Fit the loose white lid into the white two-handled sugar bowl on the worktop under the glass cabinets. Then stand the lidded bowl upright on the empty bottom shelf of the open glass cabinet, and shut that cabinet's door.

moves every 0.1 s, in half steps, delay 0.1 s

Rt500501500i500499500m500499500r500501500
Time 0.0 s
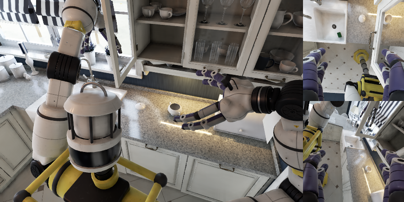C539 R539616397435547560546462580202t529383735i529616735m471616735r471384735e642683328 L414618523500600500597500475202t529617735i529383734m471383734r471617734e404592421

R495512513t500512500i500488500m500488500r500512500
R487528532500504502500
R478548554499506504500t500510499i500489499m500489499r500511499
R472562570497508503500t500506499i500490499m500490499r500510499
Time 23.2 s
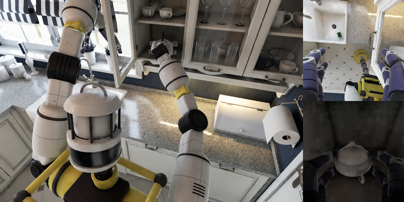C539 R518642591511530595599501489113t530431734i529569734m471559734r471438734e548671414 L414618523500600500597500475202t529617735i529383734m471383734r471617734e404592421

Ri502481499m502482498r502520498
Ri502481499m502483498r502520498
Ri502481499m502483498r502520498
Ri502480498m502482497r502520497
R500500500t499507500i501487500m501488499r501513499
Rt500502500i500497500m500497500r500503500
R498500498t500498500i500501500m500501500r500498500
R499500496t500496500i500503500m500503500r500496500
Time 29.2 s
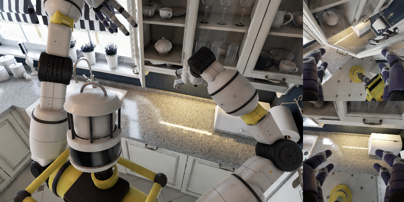C539 R557648472513577563598500479160t530407735i529593734m471593734r471407735e619652356 L458579507557582508552471420202t529616735i529383734m471383735r471617734e402589414

L582522510476486489500
L581520514476484487500
L580520516476484487500
L578520519476482487500e529524527
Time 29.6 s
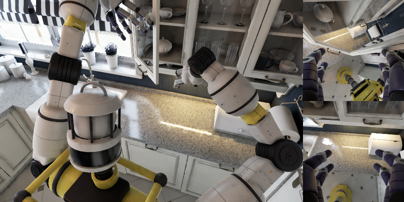C539 R557648472513577563598500479160t530407735i529593734m471593734r471407735e619652356 L477583509562579500559454434202t529617735i529383734m471383735r471617734e407594422

L577518523474480486500e529522525
L576518525474478486500e523520524
L572516526474478486500
L565512529477478485500
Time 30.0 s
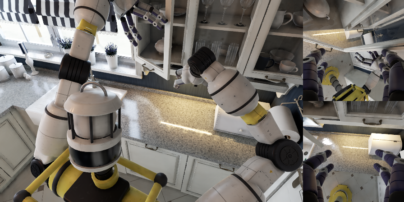C539 R558648472513577563598500479160t530407735i529593734m471593734r471407735e619652356 L495588513568574495564438455202t529617735i529383735m471383735r471617735e412600429

L551508528483480486500e527514506
L538504521486484489500e525512499
L535502518488486491500e513508497
L533502518490486492500e507502497
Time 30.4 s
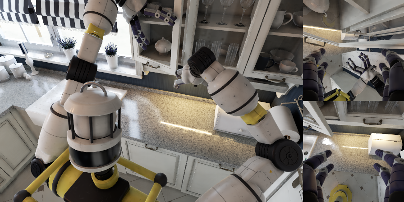C539 R558648472513577563598500479160t530407735i529593734m471593734r471407735e619652356 L506589518573568495565428475202t529617735i529383735m471383735r471617735e416603433

L541504528486480491500e510506500
L548504531482476490500e510508502
L548504533484476490500e510506500
L540500531488478491500e507502497
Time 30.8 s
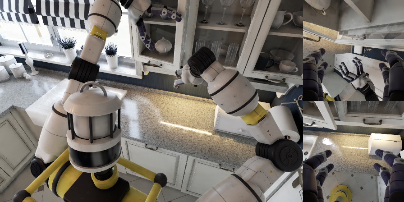C539 R558648472513576563598500479160t530407735i529593734m471593734r471407735e619652356 L516590524577563498563423495202t529617735i529383735m471383735r471617735e417606436

L531498525490482492500e508500493
L526496522492484492500e508502490
L520496521495486493500e506500489
L515496516497488495500e505496489
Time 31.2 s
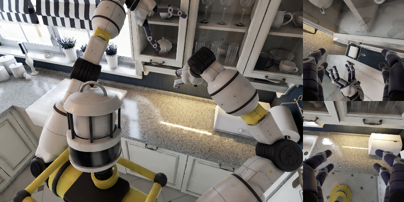C539 R557648472513576563598500479160t530407735i529593734m471593734r471407735e619652356 L523590529580560503559420510202t529617735i529383735m471383735r471617735e418608438

L507498508
hold
hold
L500498502
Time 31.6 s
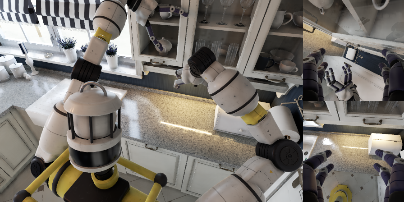C539 R557648472513576563598500479160t530407735i529593734m471593734r471407735e619652356 L524590530581559505558419513202t529617735i529383735m471383735r471617735e419607436

hold
hold
L470492487
L441482472e482454435
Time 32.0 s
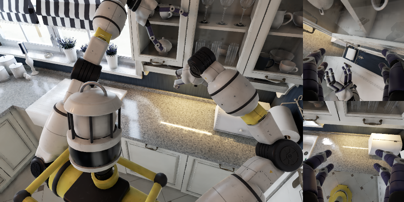C539 R558648472513576563598500479160t530407735i529593734m471593734r471407735e619652356 L524590531581559505558419513202t529617735i529383735m471383735r471617735e418605434

L417472459
L405470456
L405472458
R502502502 L410474462e477472454
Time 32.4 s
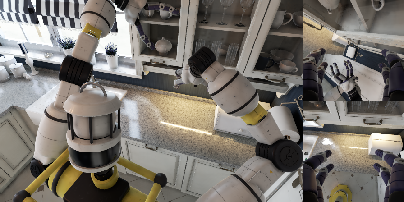C539 R557648472513576563598500480160t530407735i529593734m471593734r471407735e619652356 L508585523582557505556418512202t529617735i529383735m471383735r471617735e414596420

L425478467e481482473
L448484476
L475494490
hold
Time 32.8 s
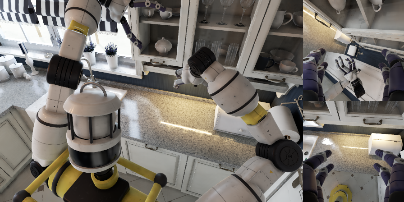C539 R557648472513576563598500480160t530407735i529593734m471593734r471407735e619652356 L491580516582557506556418513202t529617735i529383735m471383735r471617735e409590409

hold
hold
hold
hold
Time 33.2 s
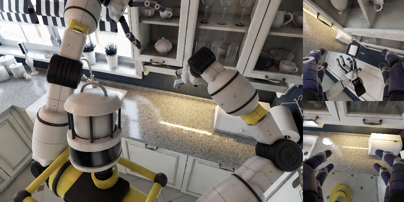C539 R557648472513576563598500479160t530407735i529593734m471593734r471407735e619652356 L491580516581559505558419513202t529617735i529383735m471383735r471617735e409590410

hold
L500500500
hold
hold
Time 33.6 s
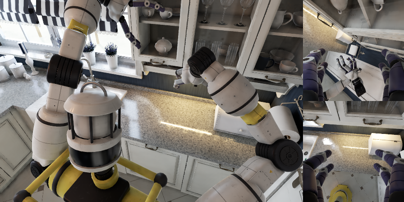C539 R557648472513576563598500479160t530407735i529593734m471593734r471407735e619652356 L491580516581559505558419513202t529617735i529383735m471383735r471617735e409590411

hold
hold
hold
hold
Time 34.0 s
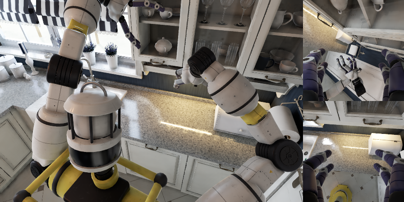C539 R557648472513576563598500479160t530407735i529593734m471593734r471407735e619652356 L490580516581559505558419513202t529617735i529383735m471383735r471617735e409590411

hold
hold
hold
hold
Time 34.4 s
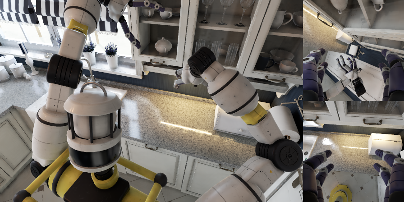C539 R557648472513576563598500479160t530407735i529593734m471593734r471407735e619652356 L490580516581559505558419513202t529617735i529383735m471383735r471617735e409590411

done
